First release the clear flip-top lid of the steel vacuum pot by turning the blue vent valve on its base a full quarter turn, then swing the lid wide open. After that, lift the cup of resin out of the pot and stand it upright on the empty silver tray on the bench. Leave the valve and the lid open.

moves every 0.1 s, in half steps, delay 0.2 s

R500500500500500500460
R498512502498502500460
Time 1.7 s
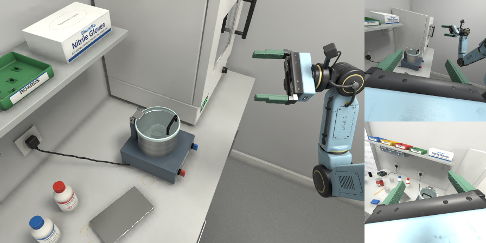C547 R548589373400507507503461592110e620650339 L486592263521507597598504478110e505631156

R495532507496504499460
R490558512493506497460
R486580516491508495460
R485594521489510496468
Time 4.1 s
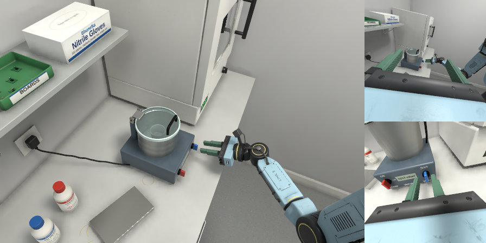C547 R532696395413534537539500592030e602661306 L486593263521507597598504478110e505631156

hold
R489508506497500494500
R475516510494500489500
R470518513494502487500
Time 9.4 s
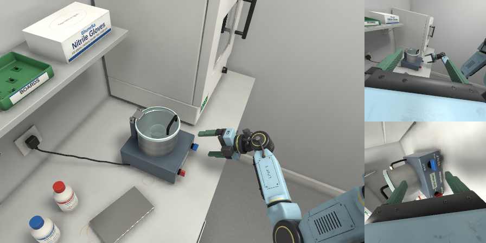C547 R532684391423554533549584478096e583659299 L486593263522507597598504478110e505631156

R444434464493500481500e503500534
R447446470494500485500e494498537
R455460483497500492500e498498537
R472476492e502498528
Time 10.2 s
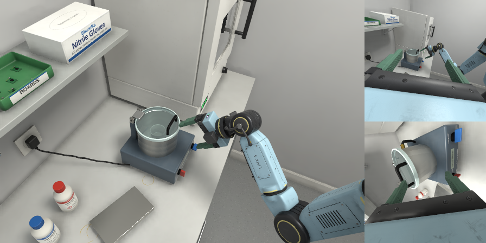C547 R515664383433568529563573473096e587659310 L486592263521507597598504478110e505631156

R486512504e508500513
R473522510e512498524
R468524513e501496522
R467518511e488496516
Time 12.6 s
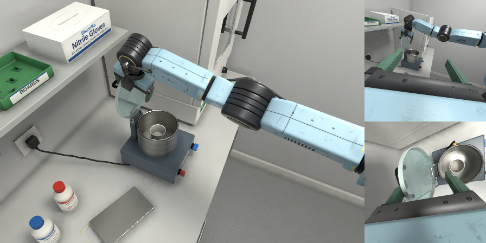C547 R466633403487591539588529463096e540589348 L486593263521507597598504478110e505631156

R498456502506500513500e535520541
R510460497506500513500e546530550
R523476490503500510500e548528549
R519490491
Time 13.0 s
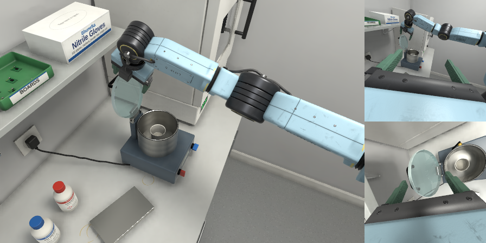C547 R465624403479588543585538464096e546591355 L486592263521507597598504478110e505631156

R508498497
hold
hold
R508502497500492498486
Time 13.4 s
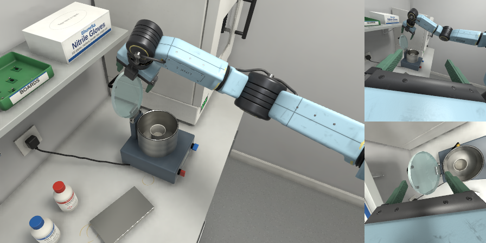C547 R468622402477587544584540464096e550593359 L486593263521507597598504478110e505631156

R517506495501484494500e523506521
R527512494502478490500e535506529
R531514491502472488500
R535518491502468486500
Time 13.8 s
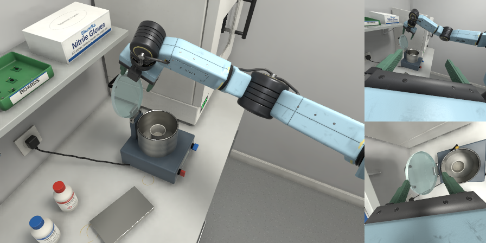C547 R471624401476588542589537474082e555594363 L486593263522507597598504478110e505631156

R533522491502466486500
R531530493502466486500
R529540493502468486500
R523548492504468485500
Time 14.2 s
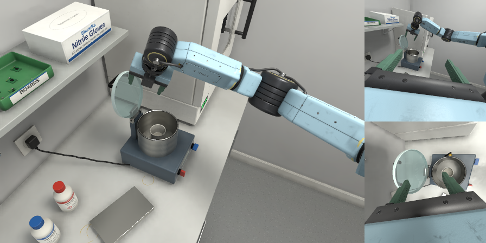C547 R477627399476589538596529494082e561597367 L486592263522507597598504478110e505631156

R519554493504468485500
R519562495502468486500
R517568495502466486500
R517570495502466486500
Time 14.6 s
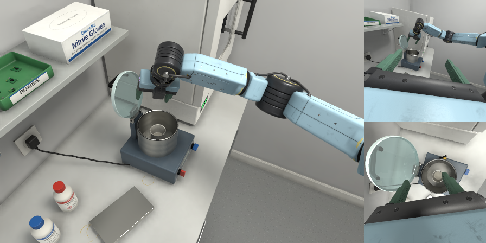C547 R483640398477591534596516522082e569602370 L486593263521507597598504478110e505631156

R516570496502468486500
R514572496502468486500
R510570497502470488500
R506558497502476490500
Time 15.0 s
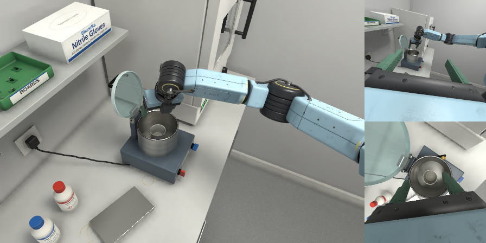C547 R486656397479593529589505546082e572607370 L486592263521507597598504478110e505631156

R502542500503484493500
R500522500502490498500
R500508500
hold
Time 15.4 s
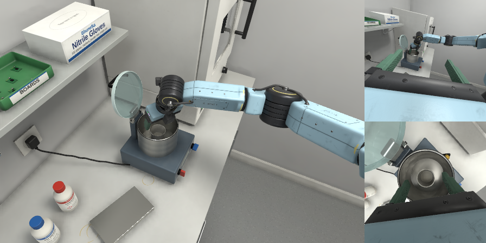C547 R487666396480594528582500558082e572610369 L486593263521507597598504478110e505631156

hold
R498516500
R498536500
R498546498
R498544500
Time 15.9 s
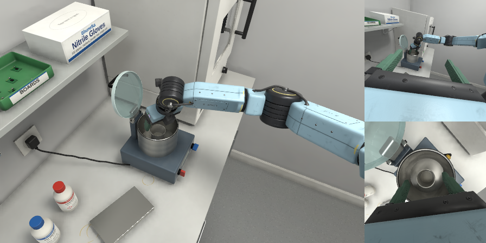C547 R487668396480594528582500558082e571611368 L486592263521507597598504478110e505631156

R498540500
R498532500
R500518500
hold
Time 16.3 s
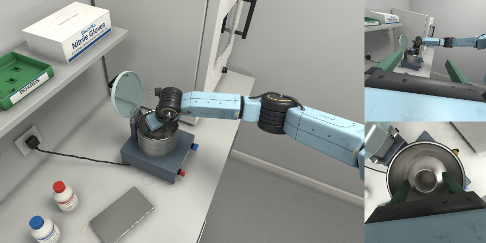C547 R487677396480594528582500558082e570614365 L486593263521507597598504478110e505631156

hold
R500500500500500500468
hold
hold
hold
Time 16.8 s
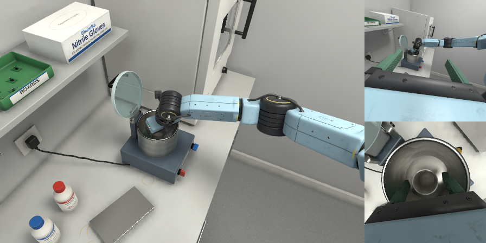C547 R487679396480594528582500558074e570615365 L486592263521507597598504478110e505631156

hold
hold
R500498500
R500484500500500500495
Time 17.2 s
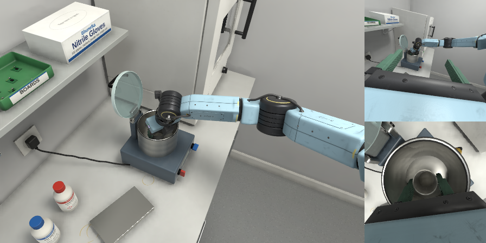C547 R487679396480594528582500558054e570615365 L486592263521507597598504478110e505631156

R500464500
R500436500
R502414500
R502404500
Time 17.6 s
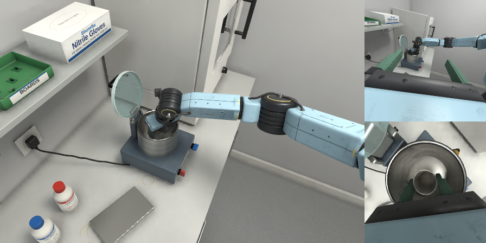C547 R487674396480594528582500558052e571612367 L486593263521507597598504478110e505631156

R500408500
R500426500
R500446500
R500472500
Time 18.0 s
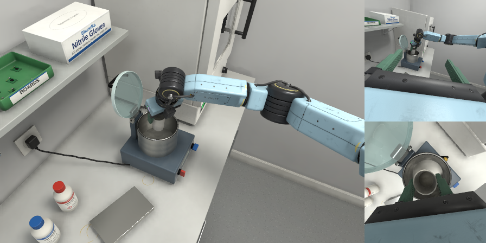C547 R487653396480594528582500558052e572605371 L486592263521507597598504478110e505631156

hold
hold
hold
hold
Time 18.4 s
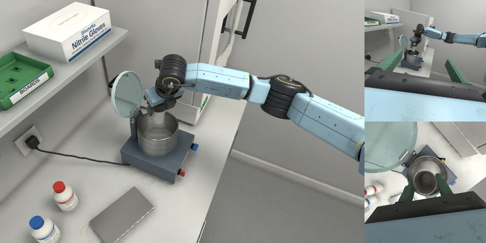C547 R487648396480594528582500558052e572603371 L486593263521507597598504478110e505631156

R492500477500494500500
R483500452500486500500
R472500423500476498500
R465500406500470498500
R460502397500466500500
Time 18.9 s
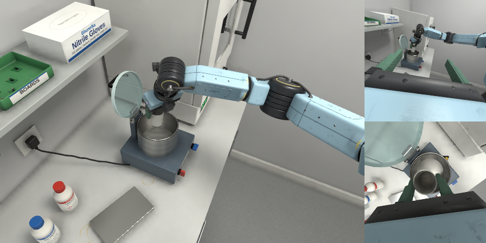C547 R485648391478594527579500562052e571604370 L486592263521507597598504478110e505631156

R462508397500466500500
R464524398500466500500
R465540402500468500500
R466556410498472500500
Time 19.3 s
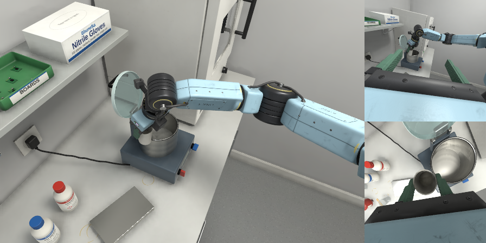C547 R476649370473594521562500579052e565606367 L486592263521507597598504478110e505631156

R469568418498472500500
R472574423500474500500
R472572423500474500500
R474574425500476500500
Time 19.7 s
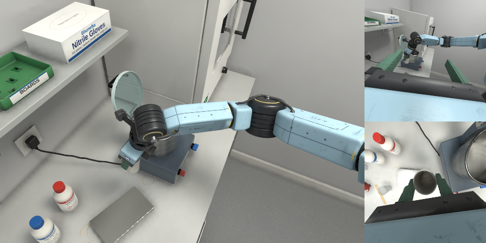C547 R468663348469594514540500592052e557613357 L486593263521507597598504478110e505631156

R476576433500478500500
R482584450500484500500
R489584469500490502500
R496580484500494502500
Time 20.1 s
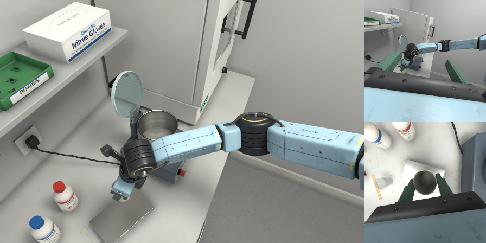C547 R462679333467594508523500597052e551620347 L486593263521507597598504478110e505631156

R499566496
R500546500
R500526502
hold
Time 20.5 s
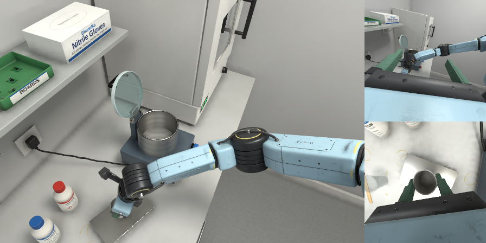C547 R461695330467594507520500598052e550625341 L486593263521507597598504478110e505631156

R502504500
hold
hold
R500504500500500498536
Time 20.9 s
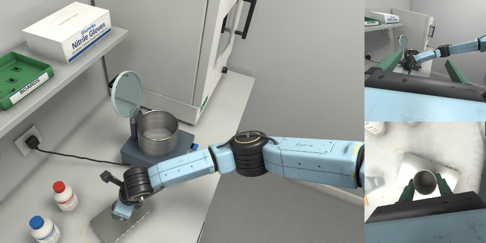C547 R461697330466594507520500598052e550625341 L486592263521507597598504478110e505631156

hold
hold
hold
hold
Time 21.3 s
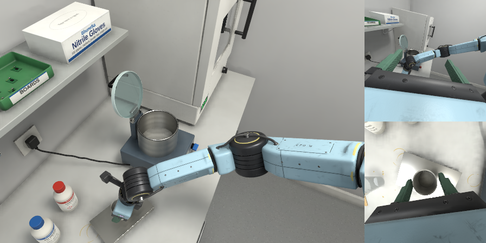C547 R461698330467594507520500598080e550625340 L486593263521507597598504478110e505631156

hold
R504490499
R508472499
R516450498501500504500
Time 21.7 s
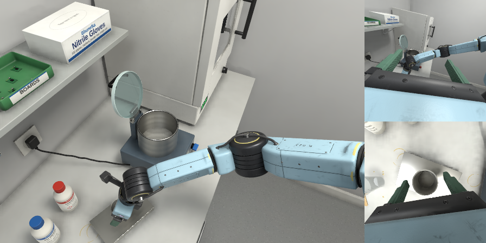C547 R461697330467594507520500598088e550625341 L486593263521507597598504478110e505631156

R528430496502500510500
R540424494503500518500
R545424493504500526500
R543434491504500528500
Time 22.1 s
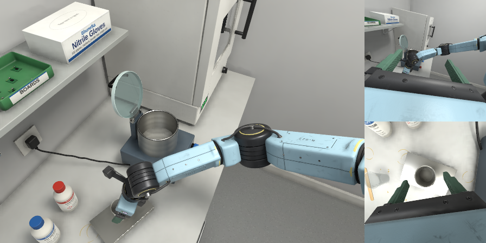C547 R465685329462592508520500598088e558623351 L486592263522507597598504478110e505631156

R533452493503500522500
R519474495502500512500
R506488499
hold
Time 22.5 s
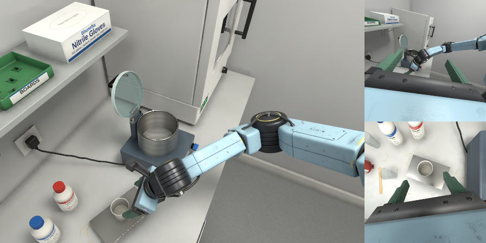C547 R473673327447584511520500598088e568623359 L486592263522507597598504478110e505631156

R500500500
hold
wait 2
R500502500500500502500
hold
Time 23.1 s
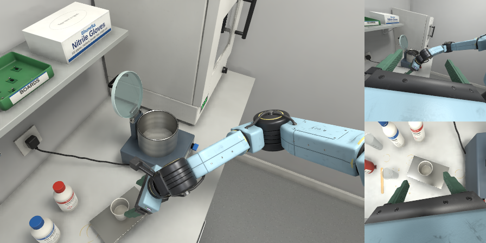C547 R474672327446583511520500598088e569623359 L486592263521507597598504478110e505631156

R500500500500500500500
hold
hold
hold
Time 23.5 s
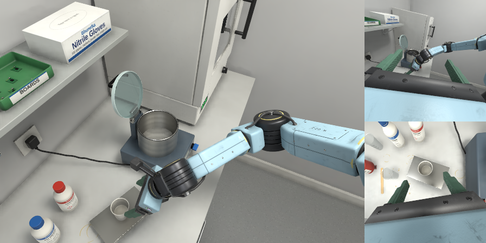C547 R474672327445583511520500598088e569623359 L486592263521507597598504478110e505631156

hold
hold
hold
hold
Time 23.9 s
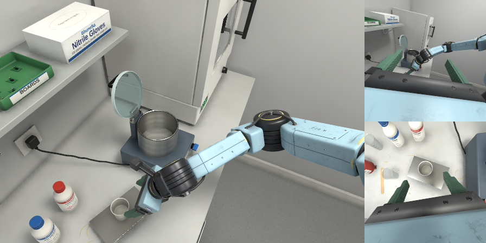C547 R474672327445583511520500598088e569623359 L486592263521507597598504478110e505631156

hold
hold
hold
hold
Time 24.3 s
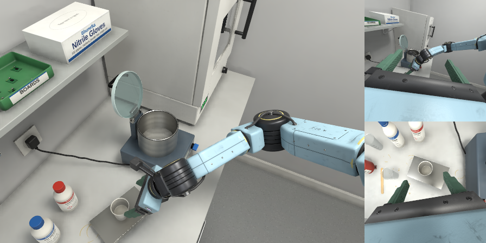C547 R474672327445583511520500598088e569623359 L486593263521507597598504478110e505631156

done
